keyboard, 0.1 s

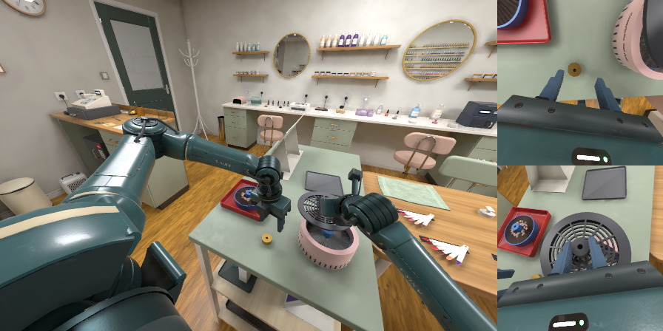R 247 374 390, 4 64 77, 100 0 -6, 30. L 73 428 367, 12 99 8, 75 -4 -66, 58. Base. Head 39 30. Camera 529, 0 51 86, 100 0 0

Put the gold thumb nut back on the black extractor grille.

R> x30 L> a2 f12 k1 q1 j2
